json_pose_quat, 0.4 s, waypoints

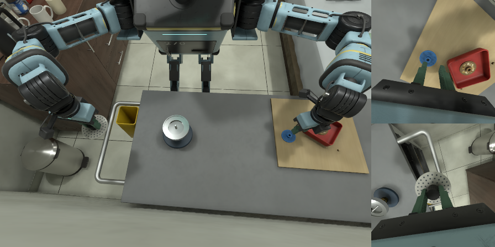R 547 -297 161, 0 0 -100, -12 -99 0, 29. L 504 440 70, 0 1 -100, -28 96 0, 30. Base. Camera 763 59 709, -39 -6 -92, -5 100 -5
{"right": {"position": [0.547, -0.297, 0.161], "rotation": [0.001, 0.998, -0.061, -0.001], "gripper": 0.029}, "left": {"position": [0.504, 0.440, 0.070], "rotation": [0.002, -0.140, 0.990, 0.003], "gripper": 0.030}, "base": [0.000, 0.000, 0.000]}

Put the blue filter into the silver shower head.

{"right": {"position": [0.547, -0.296, 0.161], "gripper": 0.000}, "left": {"position": [0.507, 0.426, 0.042], "rotation": [0.002, -0.115, 0.993, 0.000]}}
